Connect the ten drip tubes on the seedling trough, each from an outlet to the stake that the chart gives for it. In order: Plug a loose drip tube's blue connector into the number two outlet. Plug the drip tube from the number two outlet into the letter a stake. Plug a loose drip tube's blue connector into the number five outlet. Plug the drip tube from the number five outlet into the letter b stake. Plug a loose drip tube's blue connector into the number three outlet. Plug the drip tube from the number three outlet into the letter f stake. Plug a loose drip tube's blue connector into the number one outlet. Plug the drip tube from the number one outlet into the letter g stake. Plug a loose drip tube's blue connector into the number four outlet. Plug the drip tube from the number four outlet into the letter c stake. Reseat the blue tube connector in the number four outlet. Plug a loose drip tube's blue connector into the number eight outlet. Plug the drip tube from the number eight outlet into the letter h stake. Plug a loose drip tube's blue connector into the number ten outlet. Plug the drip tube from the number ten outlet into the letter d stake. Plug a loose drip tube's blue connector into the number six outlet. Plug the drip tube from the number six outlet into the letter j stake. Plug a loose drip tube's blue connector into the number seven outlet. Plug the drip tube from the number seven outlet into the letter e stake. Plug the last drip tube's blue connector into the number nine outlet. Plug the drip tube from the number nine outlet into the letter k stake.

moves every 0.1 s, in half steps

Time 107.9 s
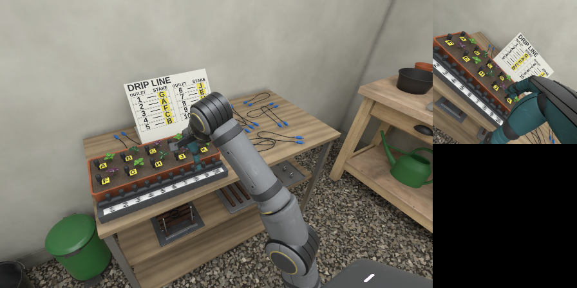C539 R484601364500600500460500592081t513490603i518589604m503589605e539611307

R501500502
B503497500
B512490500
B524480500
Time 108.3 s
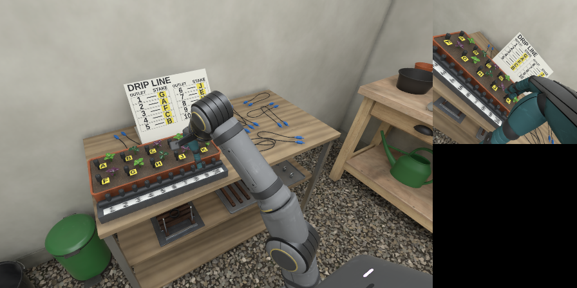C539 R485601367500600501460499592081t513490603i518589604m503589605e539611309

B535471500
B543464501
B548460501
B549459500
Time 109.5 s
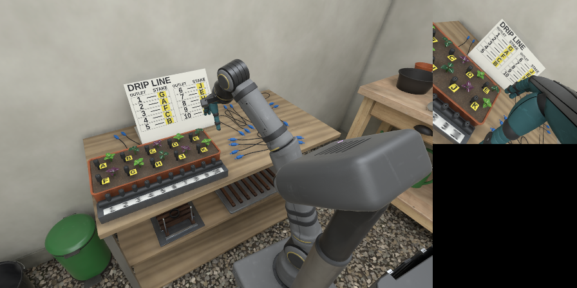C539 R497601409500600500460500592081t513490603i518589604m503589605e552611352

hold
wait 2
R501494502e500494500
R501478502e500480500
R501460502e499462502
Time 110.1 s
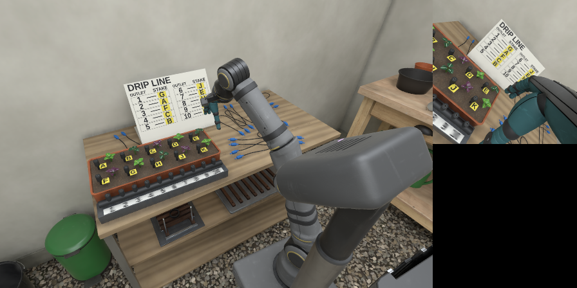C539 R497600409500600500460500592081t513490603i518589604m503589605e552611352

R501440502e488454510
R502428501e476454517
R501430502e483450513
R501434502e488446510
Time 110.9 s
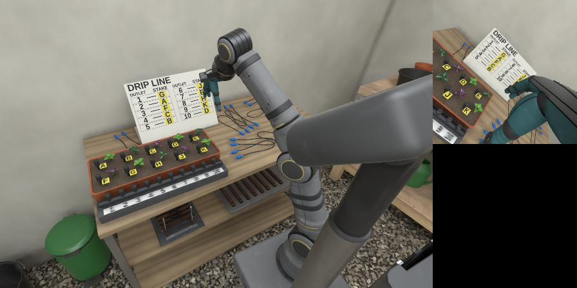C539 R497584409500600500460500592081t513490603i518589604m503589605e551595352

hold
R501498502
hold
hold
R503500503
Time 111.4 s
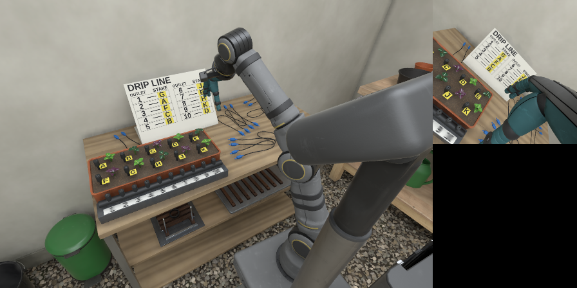C539 R497584409500600500460500592081t513490603i518589604m503589605e552594352

R507510508t500503501i500498501m500499500
R516522518499498502500t500509503i500494502m500497501
R525542530t500501500i500498500m500499500
R540562543497496505500t500512502i500492502m500494500
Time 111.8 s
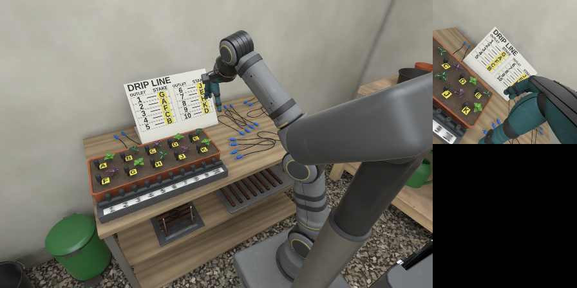C539 R498586411500600500459500591078t513495605i518585606m503588606e555593350

R547580553496496507500t500501500i500501500m500499500
R555592561496494509500t500504500i500500499m500496500
R557600567496494509500i500503498m500496500
R559602568496494509500i500498499m500493500
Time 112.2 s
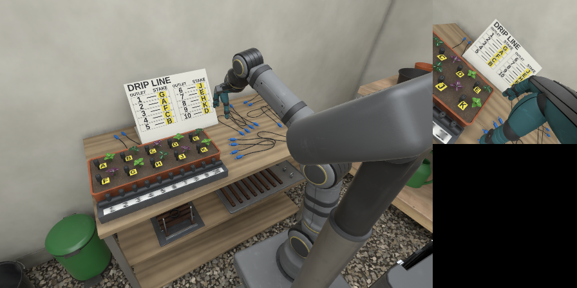C539 R505599419496600498457500590070t513499605i518581607m503583606e564590343

R560604570496494509500t500502500i500495499m500496500
R562602569495494510500t500503500m500496500
R562600569494494508500i500506499m500496500
R562600569496494507500t500505500i500512498m500493500
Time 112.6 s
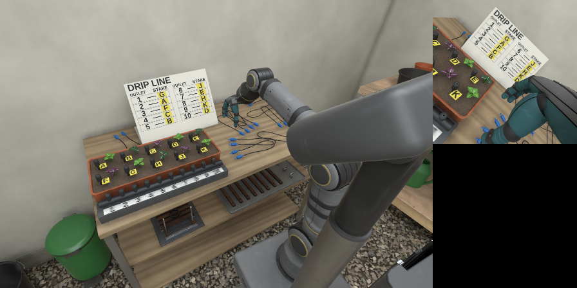C539 R514615429491600495453500588063t513502605i518577607m503578606e566590342

R561600572496494507500m500495500
R559602572496496509500t500505500m500494500
R555606567496496507500t500509499m500495499
R551610560496496507500t500509499m500495499
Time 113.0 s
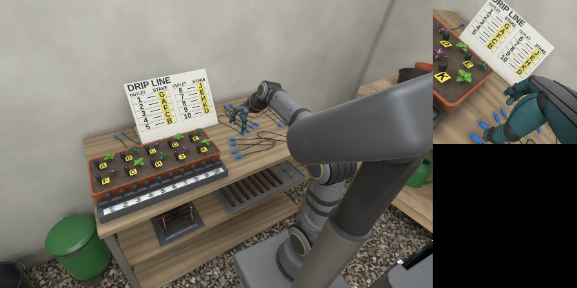C539 R522628438488599493451500587059t513506605i517584606m504571606e566590346

R541618546497496505500t500503500m500495500
R528624531t500503500m500496500
R515622516t500503500m500496500
R506614507501500502500t500503500m500495500
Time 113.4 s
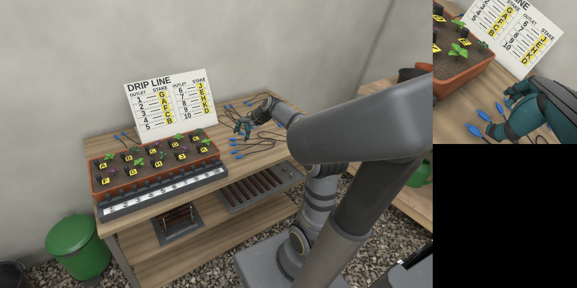C539 R528648445485599491449500586049t513513604i517585606m504565605e565592352

R501594502t500503500
R499574498i501500500m500499500
R499548498t501512498i500492502m500497499
Rt500499500i500501499m500499500
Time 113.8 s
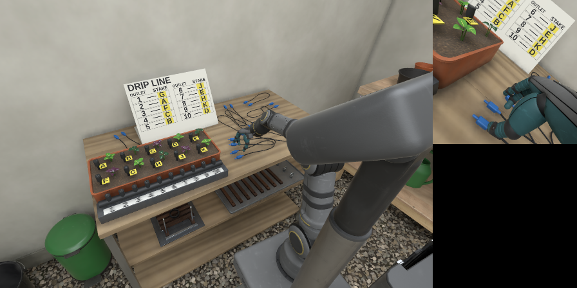C539 R528661445485598491449500586041t513518604i518582606m504562605e564592354

Rt500499500i500498499
Ri500496499m500501501
hold
Ri500497498
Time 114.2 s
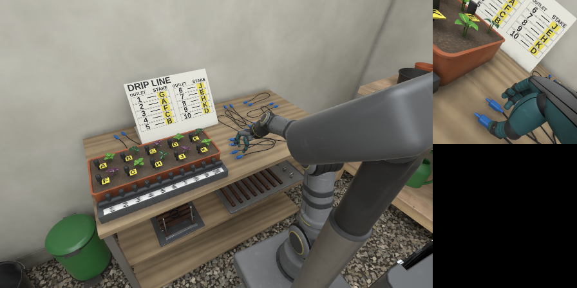C539 R528662445485598492449499586039t513517604i517576607m504561605e564592355

Ri500495498
Ri500492499
Ri500489500
Rt500508499i500495500m500497499
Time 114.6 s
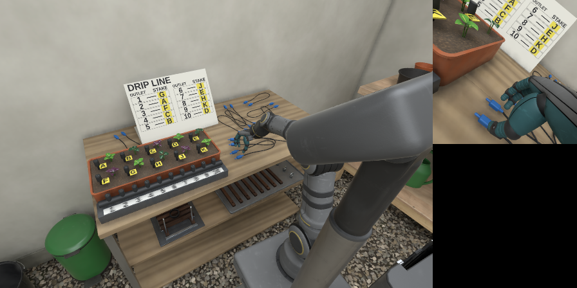C539 R527662445485598491449500586035t513517604i517568605m504562605e564592354

Rt500501500i500499500m500499500
R501502502i500496500
R501506502t500503500i500495500m500498500
R500514500t500499500i500498500m500499500
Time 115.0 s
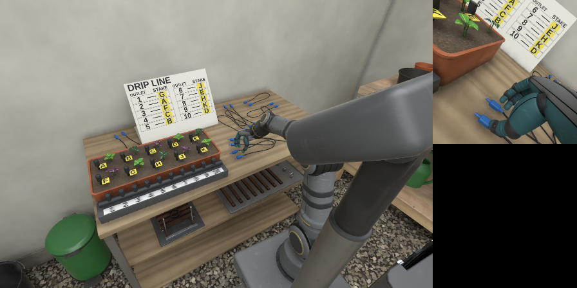C539 R527662445485598491449500586030t513519604i517564605m504560605e564592355

R498522499t500501500i500496500m500498500
R498526499t500504499i500496499m500498499
R496526499t500500501i500498500m500499500
R498522501t500501500i500498500m500499500
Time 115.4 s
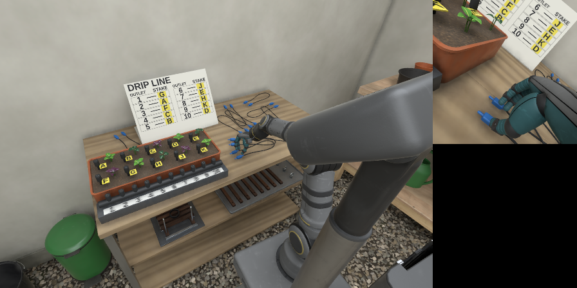C539 R527666445485598491449500586023t513522604i517559605m504558605e564593356

R498518501t500508498i500494499m500497499
Rt500501500i500499500m500499500
R500506500t500498500m500501500
Rt500495501m500502501
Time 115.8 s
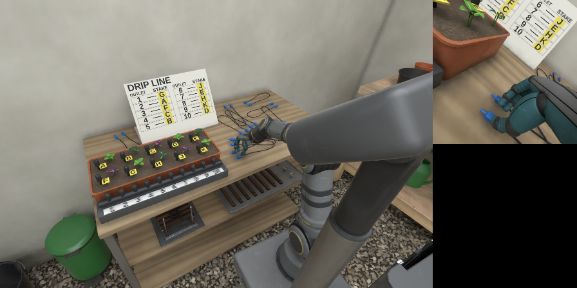C539 R527668445485598491449500586020t513524604i517557605m504557605e564593356

hold
hold
hold
R501504502
R501510502
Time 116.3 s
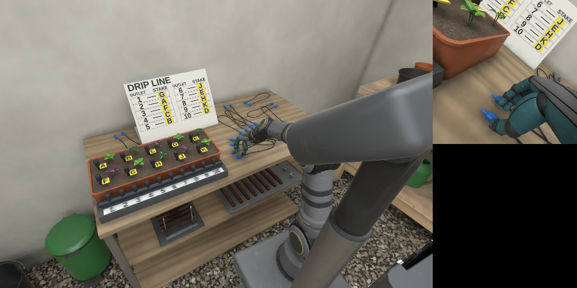C539 R527668445485598492449500586024t513521604i517558605m504558605e564593356

R501514502
R501516502
R498516501
R498516501
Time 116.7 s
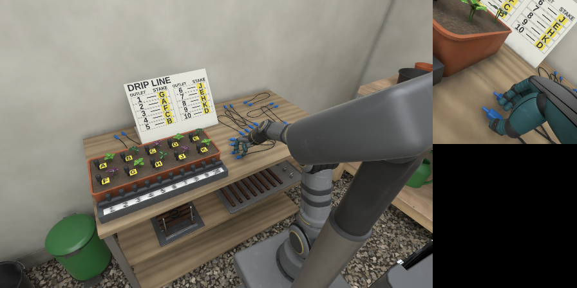C539 R527670445485598491449500586024t513521604i517558605m504558605e563593357

R498514501
R501512502
hold
R502506501
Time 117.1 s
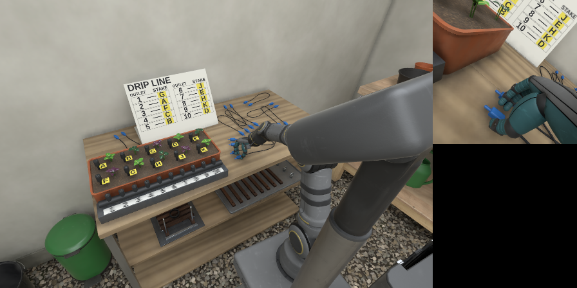C539 R527672445485598491449500586024t513521604i517558605m504558605e563594358

hold
R500504500
R500504500
R500506500
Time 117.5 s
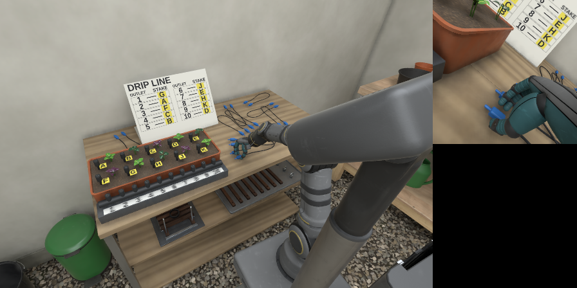C539 R527673445484598492449499586024t513521604i517558605m504558605e563594358

R501500502
hold
hold
Rm499500500
hold
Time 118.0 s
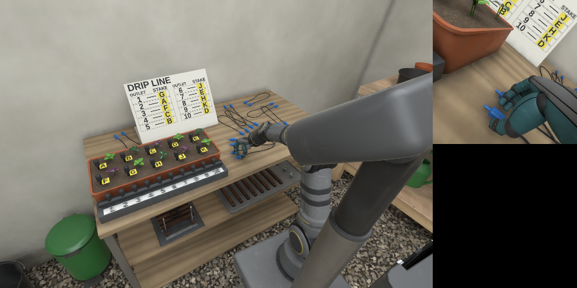C539 R527672445485598492449499586024t513521604i517558605m503558605e563594358

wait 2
R502500499t500501500i500498500m500499500
R501500498t501510498i500494499m501497499
Rt502522493i500486496m501492498
Rt504533485i499479492m501488496
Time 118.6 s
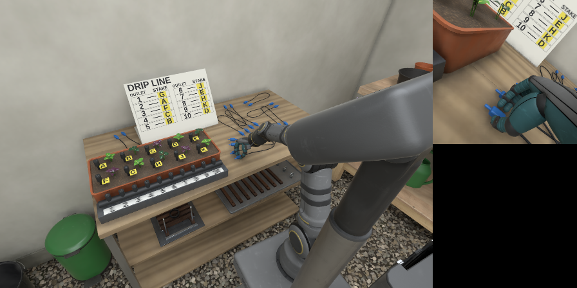C539 R527673445485598491449500586011t514529602i517552604m504555604e563594358

R500500500i499482492m500489496
Rt502516493i500487495m500493497
Rt501508497i501495499m500496499
Rt500504499i502497500m500497500
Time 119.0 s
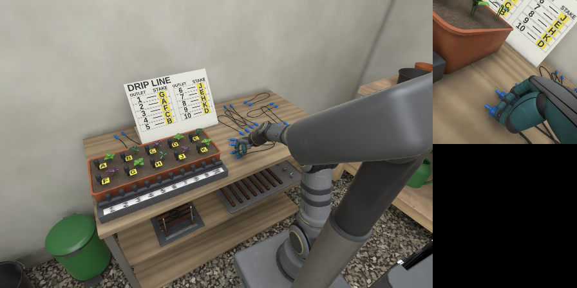C539 R527672445484598492449499586002t515535601i517548603m504552604e563594358

Rm500497499
hold
R500504500
Rt500505498
R500500500t499503499i500499500m500498499
R501496502t499496501i500504501m500501500
R501494502t498490503i500507502m500503501
Rt498488503i500508502m500504501
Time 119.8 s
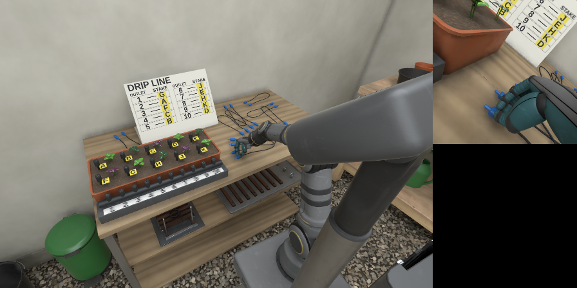C539 R527672445485598492449500586007t514532602i518550604m503553605e563594358

Rt499488502i500506501
Rt499491501
Rt500497500i500501500
Rt500501500
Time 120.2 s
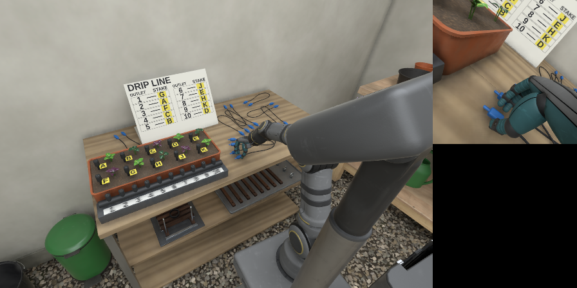C539 R527671445485598491449500586023t512521605i518556605m503556605e563594358

hold
hold
hold
hold
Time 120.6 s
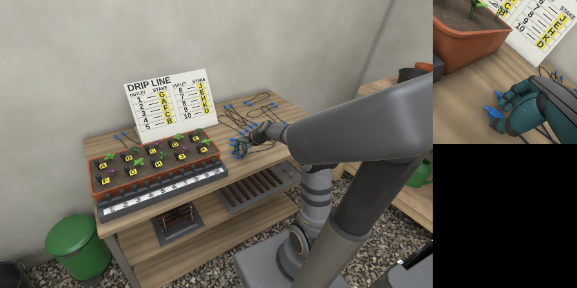C539 R527671445485598491449500586021t513523604i518556605m503556605e563594358

hold
hold
R500504500
R500506500
R500508500
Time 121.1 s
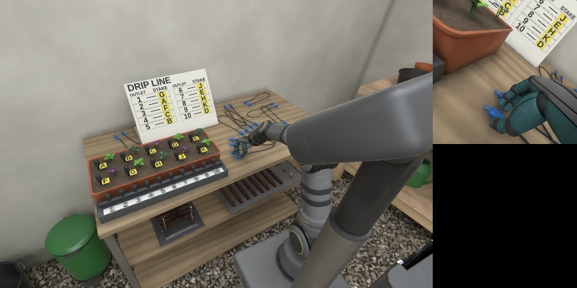C539 R527672445485598491449500586021t513523604i518556605m503556605e563594358

hold
R502506499
hold
R500506500
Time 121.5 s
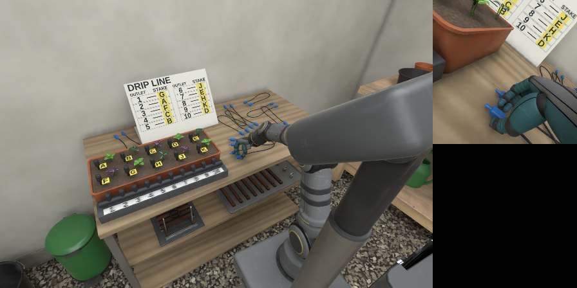C539 R527673445485598491449500586021t513523604i518556605m503556605e563594358

hold
R501504502
R501504502
hold
